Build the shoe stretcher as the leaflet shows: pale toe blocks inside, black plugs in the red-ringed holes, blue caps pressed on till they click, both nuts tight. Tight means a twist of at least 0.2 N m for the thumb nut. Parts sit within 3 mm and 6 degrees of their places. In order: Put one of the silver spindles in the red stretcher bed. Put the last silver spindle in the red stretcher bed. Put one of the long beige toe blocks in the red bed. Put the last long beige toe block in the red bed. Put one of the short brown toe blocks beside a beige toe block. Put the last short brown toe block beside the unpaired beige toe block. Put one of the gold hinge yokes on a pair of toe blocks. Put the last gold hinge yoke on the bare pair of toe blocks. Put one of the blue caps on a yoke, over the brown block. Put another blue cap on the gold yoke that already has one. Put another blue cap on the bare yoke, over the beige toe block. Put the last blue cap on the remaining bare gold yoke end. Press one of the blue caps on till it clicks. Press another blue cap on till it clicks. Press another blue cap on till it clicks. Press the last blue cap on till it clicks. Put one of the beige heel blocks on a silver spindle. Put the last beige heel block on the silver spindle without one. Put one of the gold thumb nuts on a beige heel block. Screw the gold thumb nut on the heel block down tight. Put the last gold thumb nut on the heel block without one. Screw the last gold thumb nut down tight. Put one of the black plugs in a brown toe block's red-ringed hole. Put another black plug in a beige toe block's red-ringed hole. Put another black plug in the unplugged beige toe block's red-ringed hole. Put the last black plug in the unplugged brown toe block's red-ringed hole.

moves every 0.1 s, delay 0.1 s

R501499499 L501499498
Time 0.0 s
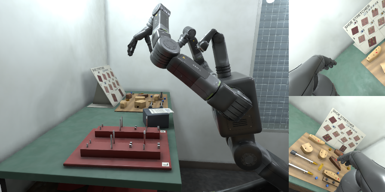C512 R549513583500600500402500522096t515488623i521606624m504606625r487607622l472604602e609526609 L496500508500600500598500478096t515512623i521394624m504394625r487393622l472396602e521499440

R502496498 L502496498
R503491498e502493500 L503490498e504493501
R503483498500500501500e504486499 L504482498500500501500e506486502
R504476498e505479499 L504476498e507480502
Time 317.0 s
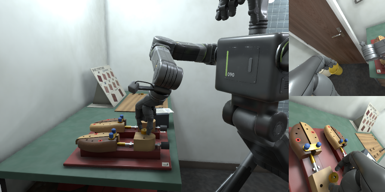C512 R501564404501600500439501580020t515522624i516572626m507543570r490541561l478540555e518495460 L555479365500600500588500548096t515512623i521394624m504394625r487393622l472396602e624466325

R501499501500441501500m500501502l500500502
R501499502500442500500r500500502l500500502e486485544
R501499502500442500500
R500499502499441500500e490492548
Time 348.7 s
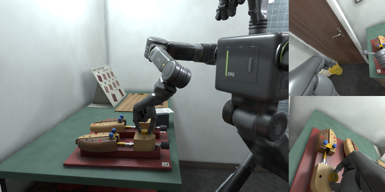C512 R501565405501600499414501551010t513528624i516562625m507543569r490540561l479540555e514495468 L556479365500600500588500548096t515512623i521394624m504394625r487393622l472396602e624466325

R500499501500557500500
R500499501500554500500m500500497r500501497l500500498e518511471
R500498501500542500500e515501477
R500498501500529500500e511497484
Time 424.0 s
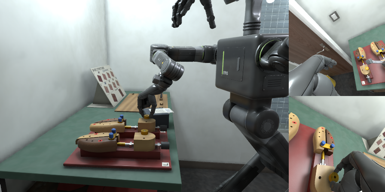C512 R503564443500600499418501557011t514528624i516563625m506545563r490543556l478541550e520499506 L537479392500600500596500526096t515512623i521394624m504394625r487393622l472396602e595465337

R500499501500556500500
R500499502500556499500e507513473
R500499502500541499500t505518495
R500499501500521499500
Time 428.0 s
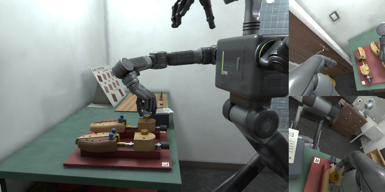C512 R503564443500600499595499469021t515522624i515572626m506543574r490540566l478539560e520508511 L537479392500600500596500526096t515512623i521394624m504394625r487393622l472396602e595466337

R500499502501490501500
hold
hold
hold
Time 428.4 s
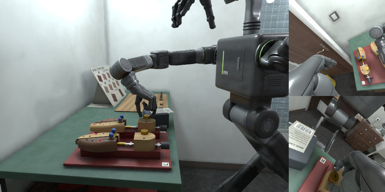C512 R503563443500600499600500493021t515522624i515572626m506543574r490540566l478539560e521507504 L537479392500600500597500526096t515512623i521394624m504394625r487393622l472396602e595465337

hold
R501499500501502500500t500504500i500494500
R501499501500504500500
R501499501500505500500t500504500i500494500
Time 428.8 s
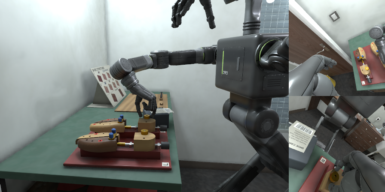C512 R503563443500600500600500492019t515523624i515571626m506543574r490540566l478539560e521507504 L537479392500600500597500526096t515512623i521394624m504394625r487393622l472396602e595465337

R500499502500505500500t500504500i500494500
R500499502500505500500i500499499
R500499501500509500500t500503500i500500499
R500499501500526501500t500504500e498500528
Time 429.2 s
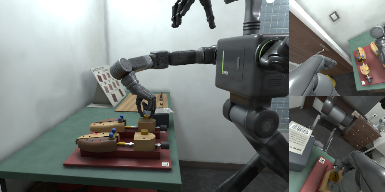C512 R503563443500600500599500486012t515528624i515567626m506543574r490540566l478539560e520507505 L537479392500600500597500526096t515512623i521394624m504394625r487393622l472396602e595465337

R500499501500546501500
R500499503499558500500t500502499i500497499e500497562
R501499502499560500500t501506498i501490498m500500498r500500498l501501498
R502498502499558500500t502512496i502483495m500500497r500500497
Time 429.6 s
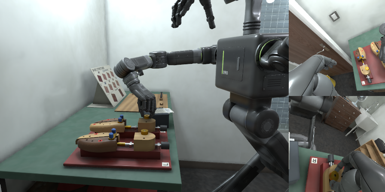C512 R503564443499600501579501438011t515530624i515568625m506543574r490540566l478539560e520507521 L537479392500600501597500526096t515512623i521394624m504394625r487393622l472396602e595465337

R501498501499555500500t502513496i503482495m500500497l501501497e507476540
R500498501499548500500m500500497r500500497
R500498501499539501500t502513496m500500497r500500497l501500498
R501499501499534501500i501485495m500500497r500500497l500500498e504466506
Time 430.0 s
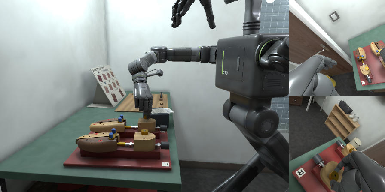C512 R503564443500600501517501401009t515531624i516566625m507544571r490540563l479540557e522499537 L537479392500600500597500526096t515512623i521394624m504394625r487393622l472396602e595465337

R500498501499532500500t502514496m500500497r500500497l500500498
R501498501500532500500e502475497 Le500500500
R501499501500531500500i502486496m500500497r500501497l500501498e501497501
R500499501500531500500e499515505
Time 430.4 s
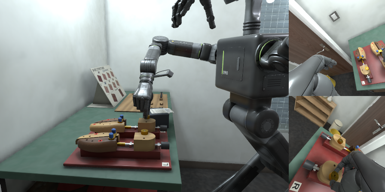C512 R503564443500600500473500404009t515530624i515565625m507544567r490540560l479540554e523487538 L537479392500600500596500526096t515512623i521394624m504394625r487393622l472396602e595466337

R500499502499533500500m500500497r500501498l500501498e498525503
R500499501500540501500
R499498501500548501500m500501498r500501498l500501498
R499498500500554501500
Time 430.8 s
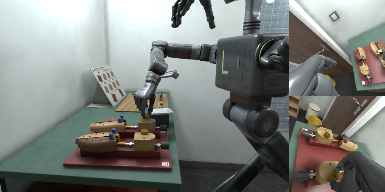C512 R504564444501600500433501426009t515531624i516566625m507544564r490541557l478541552e523494538 L537479393500600500597500526096t515512623i521394624m504394625r487393622l472396602e595465337

R499498500500558500500e491507455
R499499501500560500500
R499498501500560501500e496508447
R499498501501561501500
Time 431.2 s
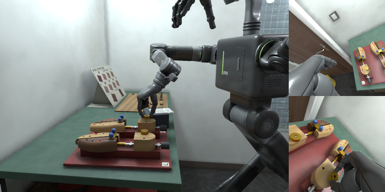C512 R504564443501600499400501493010t515529624i516564625m507545563r490542556l478542551e520498523 L537479392500600500596500526096t515512623i521394624m504394625r487393622l472396602e594466337

R500499501501561500500e504499444
R500499501501560499500e507482448
R499498501501561500500t505517495i501489496r499501500e509485454
R499498501500562500500
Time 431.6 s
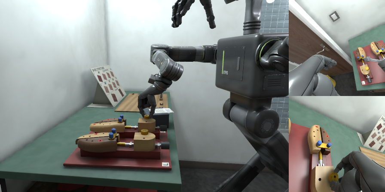C512 R503564443500600499426501568010t514529624i516563625m507545563r490542556l478542551e521498503 L537479392500600500596500526096t515512623i521394624m504394625r487393622l472396602e595465337

R500498502500561500500e507514470
R500499502500545499500
R499498502500522499500e503501489
R499498502500506500500
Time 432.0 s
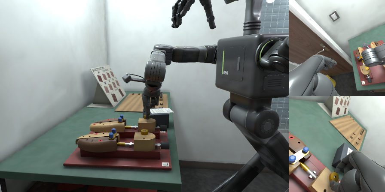C512 R504564443500600500494500600010t514529624i516564625m507545563r490543556l478542551e523501491 L537479392500600500596500526096t515512623i521394624m504394625r487393622l472396602e594465337

hold
hold
R499498500t503511497i501492498
Rt501503500i500498500
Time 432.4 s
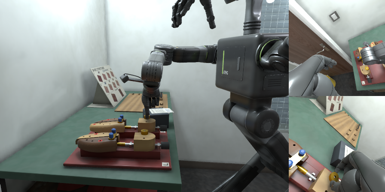C512 R504564443499600500499500600010t514529624i516564625m507545563r490543556l478542551e524501490 L537479392500600500596500526096t515512623i521394624m504394625r487393622l472396602e594465337

R500498500t500499500i500501500
R500499500500497499500t500498500i500501500
R500500500500479499500t500498500i500502500
R501500500500458499500t500497500i500502500e495498518
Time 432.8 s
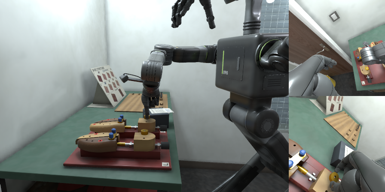C512 R503563443500600501498499600013t514527624i515566625m507545563r490543556l478542551e524501490 L537479393500600500597500526096t515512623i521394624m504394625r487393622l472396602e594465337

R501499501499446500500t500497500i500503500e492500528
R502499501499444500500t501496500m500499503r500499502l500499501
R501499501500444500500m500499506r501497503l501498505
R501499501500443500500i500501500m500500507r500498506l500499504
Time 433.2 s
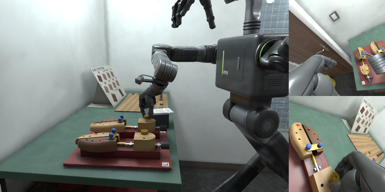C512 R503564443500600500439500579018t514524624i515569625m507544563r490542556l478542551e521499499 L537479392500600500597500526096t515512623i521394624m504394625r487393622l472396602e594465337

R501499501500443499500i500501500m500500506r500499504l501498504
R501498501500444499500i500501500m500500506r500500503l501499504e499485545
R501499501500444500500m500499503r500500502l501499504
R501499502499445500500m500500502r500500502e504490547
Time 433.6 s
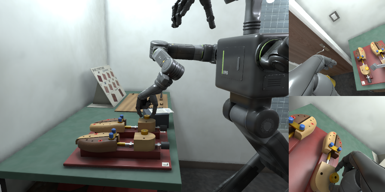C512 R503564443500600501401500513019t514523624i515571625m507543571r490540562l479539556e520494515 L537479392500600500597500526096t515512623i521394624m504394625r487393622l472396602e595465337

R501500502499444499500m500500501r500500502
R500499502499445499500r500500502l500500501
R500498501499450499500r500500502e507494530
R500499501499458499500
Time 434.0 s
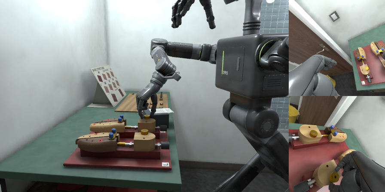C512 R504564443500600501420501441020t514523624i515571625m507543574r490540564l479539559e522491533 L537479392500600500597500526096t515512623i521394624m504394625r487393622l472396602e595466337

R500499501499462499500
R499498501499465500500
R499498501499467500500
R499499500499468500500
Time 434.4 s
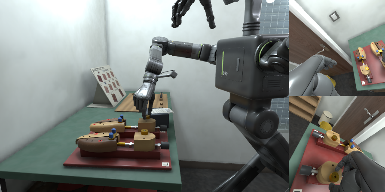C512 R504564443500600501462501407020t514523624i515571625m507543574r490540566l479539559e523489538 L537479392500600500597500526096t515512623i521394624m504394625r487393622l472396602e594466337

R499499500500466499500
R500499501500462500500
R501499501499458500500
R501500501499453500500
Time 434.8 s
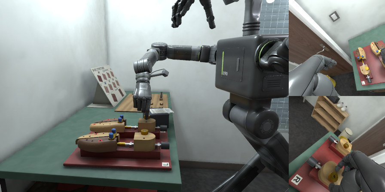C512 R503564443500600501508501400020t514523624i515571625m507543574r490540566l479539559e522498538 L537479393500600500597500526096t515512623i521394624m504394625r487393622l472396602e594466337

R501499500500448499500e494519461
R501499500500444500500
R501498500500443500500
R502500501500443500500e499501440
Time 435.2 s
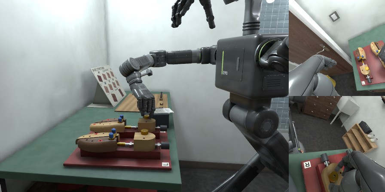C512 R503563443500600500569500428020t514522624i515571625m507543574r490540566l479539559e520507525 L537479393500600500596500526096t515512623i521394624m504394625r487393622l472396602e595465337

R501499501500444500500
R500498501501460501500
R500498501501481501500
hold
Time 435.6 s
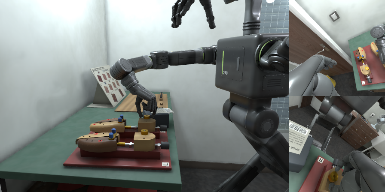C512 R504564442501600499599499489020t514522624i515571625m507543574r490540566l479539559e521507504 L537479392500600500596500526096t515512623i521394624m504394625r487393622l472396602e595466337

hold
hold
R501500501501502500500t501504500i500497500
R501500500501504500500t501505500i500496500
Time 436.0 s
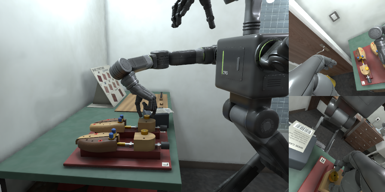C512 R503563443500600500600500493020t514522624i515571625m507543574r490540566l479539559e521507503 L537479393500600500597500526096t515512623i521394624m504394625r487393622l472396602e595465337

R501499501500505500500
R501498501500505501500t500504500i500496500
R501499502500505501500t500504500i500496500
R501499501500509500500i500496500
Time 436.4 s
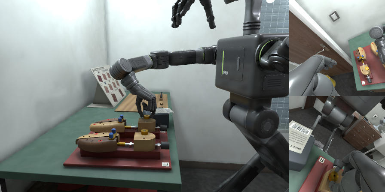C512 R503564443500600501599500487013t515528624i515567625m507543574r490540566l479539559e521507504 L537479392500600500596500526096t515512623i521394624m504394625r487393622l472396602e595465337

R500499501499526500500t500502499i500498499e497499527
R500499501500545501500t501508498i501492498m500500498r500500499l500500499
R500499503500557501500t502514496i502487496m500500497r500500497l501500497e500497561
R501499503499560500500t503515496i502485496m500500497
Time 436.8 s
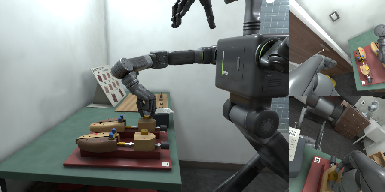C512 R503564442499600501590501456010t514529624i515565625m507543573r490540565l478539559e520507514 L537479392500600501597500526096t515512623i521394624m504394625r487393622l472396602e595465337

R502499502499559500500t503515496i502485496m500500497r500500497e506488554
R502499501499555500500m500500497r500500497l501501497e507475542
R502499501499548500500t504515496m500500497
R502499501499540500500m500500497r500500497e505466515
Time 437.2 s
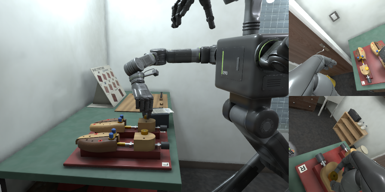C512 R503564443500600501533501405009t513530624i515564625m507543569r490540562l479539556e521502534 L537479393500600500597500526096t515512623i521394624m504394625r487393622l472396602e595466337

R503499501499534500500m500500497r500501497l500500498
R503499501500532501500
R503499500500531500500t505516495m500500497r500501498l500500498e502476497
R503499500500531500500e501494499 Le498501500
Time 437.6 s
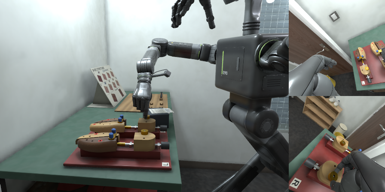C512 R503564443500600501483501401009t513530624i515564625m507543566r490541558l479540553e523489538 L536479393500600500597500526096t515512623i521394624m504394625r487393622l472396602e595466337

R503500500500530500500e499514504
R503499499500531501500m500501499r499501499l500501499e497524501
R502499499500538501500
R502499499500546501500
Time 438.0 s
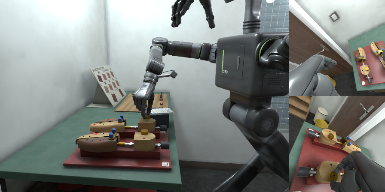C512 R503564443501600501445501417009t513530624i515564625m507544564r490541557l479540552e523491538 L536478393500600500596500526096t515512623i521394624m504394625r487393622l472396602e594465337

R502498498500553501500r500501499l500501499
R502499497500558501500e491508455
R501499497500561501500
R500498497501561501500e496509444
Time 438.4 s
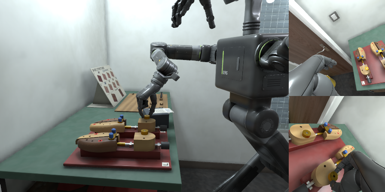C512 R503564444501600500405501470009t513530624i515564625m507544563r490542556l478542551e520496528 L537479393500600500597500526096t515512623i521394624m504394625r487393622l472396602e594466337

R500498497501560501500
R500499497501561501500t507516496i502487496r500501500e504507444
R500499498501560501500e507491446
R499498498501561501500
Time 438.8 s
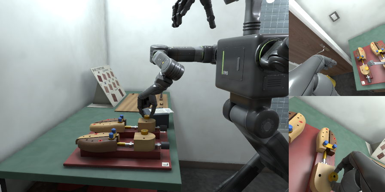C512 R504564444501600500413501549010t512529624i515564625m507544563r490543556l478542551e520500508 L537479393500600500597500526096t515512623i521394624m504394625r487393622l472396602e594466337

R498498498501562501500t508516495
R498499499500562501500e509510468
R498499500500547501500e507499476
R498498500500524501500
